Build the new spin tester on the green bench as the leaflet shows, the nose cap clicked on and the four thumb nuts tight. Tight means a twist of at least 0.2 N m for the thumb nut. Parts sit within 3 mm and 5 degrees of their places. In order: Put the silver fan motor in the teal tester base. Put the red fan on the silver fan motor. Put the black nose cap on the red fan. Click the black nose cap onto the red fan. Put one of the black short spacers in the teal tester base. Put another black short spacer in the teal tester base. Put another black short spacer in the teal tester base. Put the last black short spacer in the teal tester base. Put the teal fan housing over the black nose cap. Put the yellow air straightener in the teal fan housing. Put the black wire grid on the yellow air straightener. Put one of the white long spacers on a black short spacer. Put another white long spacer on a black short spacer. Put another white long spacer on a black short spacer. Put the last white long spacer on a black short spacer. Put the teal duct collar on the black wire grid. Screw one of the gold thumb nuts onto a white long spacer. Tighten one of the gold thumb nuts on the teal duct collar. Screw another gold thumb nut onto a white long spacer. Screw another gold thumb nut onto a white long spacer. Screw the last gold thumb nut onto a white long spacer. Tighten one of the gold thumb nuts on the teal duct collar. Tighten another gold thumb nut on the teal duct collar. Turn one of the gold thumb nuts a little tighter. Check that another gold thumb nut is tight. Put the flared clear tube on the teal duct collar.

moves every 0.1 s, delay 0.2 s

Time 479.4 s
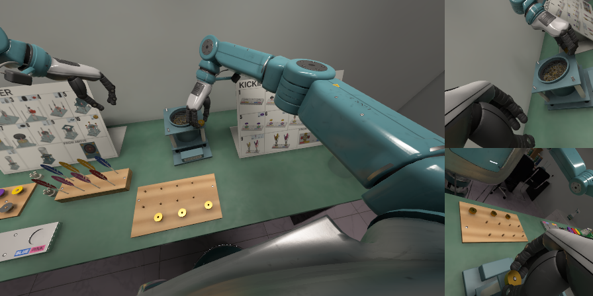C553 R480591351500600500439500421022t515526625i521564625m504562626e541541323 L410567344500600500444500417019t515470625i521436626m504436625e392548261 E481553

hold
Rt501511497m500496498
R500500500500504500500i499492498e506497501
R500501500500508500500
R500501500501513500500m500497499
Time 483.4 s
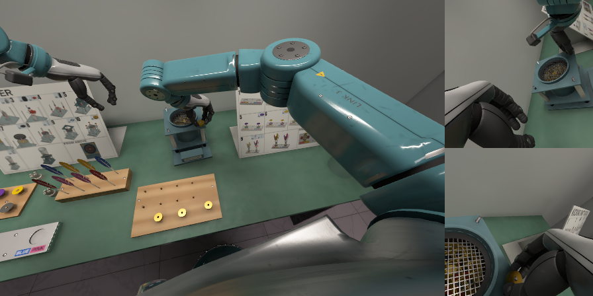C553 R479592351500600500579500561017t515530624i521561625m504562626e529532320 L410567344500600500444500417019t515470625i521436626m504436625e391548261 E481553

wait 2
Rt501507498i500494498m500498499
Rt500499500i500499500m500499500
Ri500501500m500501500
Rt500499500i500501500m500502500
Rt500498500i500502500m500502500
Rt500497500i500502500m500503500
Rt500496500i499506500m500506500
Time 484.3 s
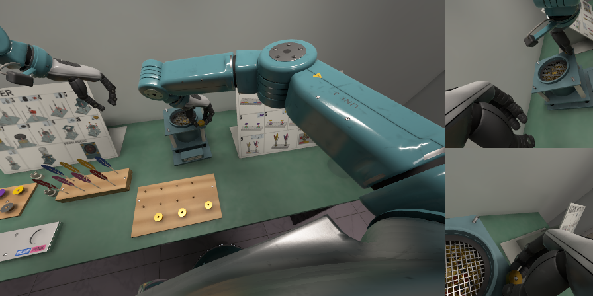C553 R479592351500600500581500559021t515528624i521563625m504564626e528533319 L410567344500600500444500417019t515470625i521436626m504436625e391548261 E481553

Ri499507499m501506499
Ri500504500m501503500
hold
Rm500499500
Ri500499500
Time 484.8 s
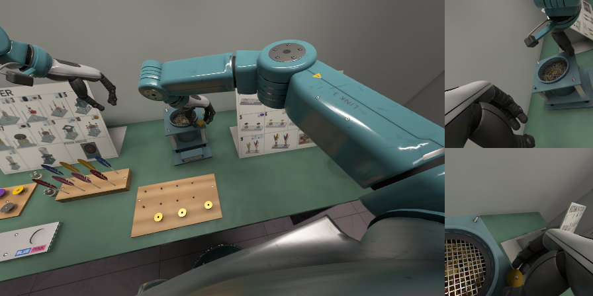C553 R479592351500600500581500559032t515524624i521570625m504571626e528533319 L410567344500600500444500417019t515470625i521436626m504436625e392548261 E481553

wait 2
R500498500500497500500
R500496500500493500500
R500495500500488500500
R500496500500482500500
R500498500500471500500
R500499500500461500500e532489509
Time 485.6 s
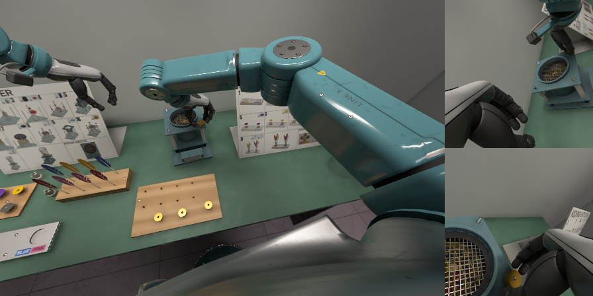C553 R479591351500600500575500566031t515524624i521570625m504570625e530531320 L410567344500600500444500417019t515470625i521436626m504436625e392548261 E481553

R500499500500456500500
R500500499500455500500
R500500499500456500500e540494504
R500500499499456500500
R500500499499455500500
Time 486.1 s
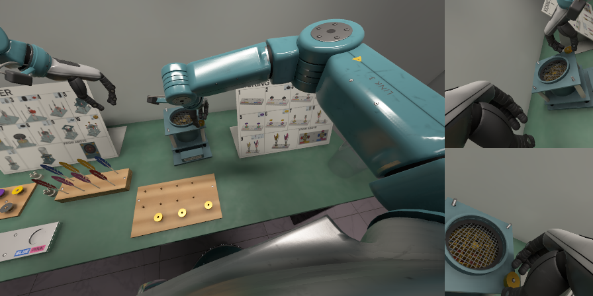C553 R479590351500600500516500599031t515524624i521570625m504570625e547527324 L410567344500600500444500417019t515470625i521436626m504436625e392548261 E481553

R501501499500455500500e536501499
R501500500500455501500
R501499500499456501500
R501500500499459500500
R500500501499461501500
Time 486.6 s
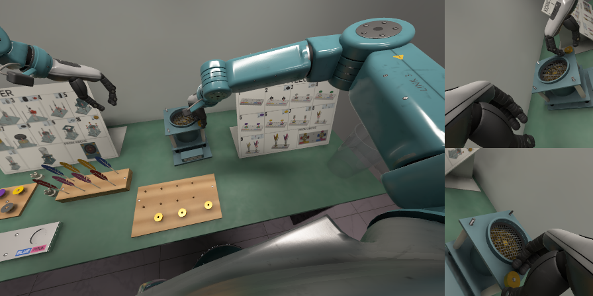C553 R479590351501600501438500579031t515524624i521570625m504570625e565527324 L410568344500600500444500417019t515470625i521436626m504436625e392548261 E481553

R500500502500462501500
R501500501500463500500
R501500500500462500500e491525502
R500501500500458500500
R500501500500455500500
